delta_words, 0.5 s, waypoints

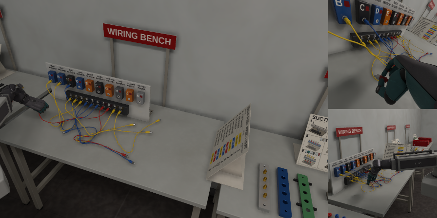R -710 953 1250, -12 94 31, 98 7 17, 0, tips 18 36 105, 19 58 104, 7 33 76, -8 29 69, -17 31 61. Base. Camera 1047, 4 58 81, 100 -6 0

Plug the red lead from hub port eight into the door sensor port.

R left 53 down 56 away 17 tipaway 7 tipright 3t500503498i500497498m500500501r500500499l501501501 B500500500
